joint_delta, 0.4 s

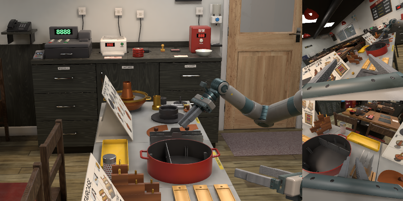R joints 39 48 -19 117 -114 75 4, 670 -269 151, 62 47 -62, 60 -80 0, 22. L joints -33 36 72 137 118 -60 134, 360 443 266, 84 -53 -7, -53 -81 -24, 128. Torso joints 580. Base. Camera 398 1655 829, 21 -94 -28, -98 -21 0

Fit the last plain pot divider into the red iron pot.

R450527530576359539689500 L500500500500499500500500 B500500500
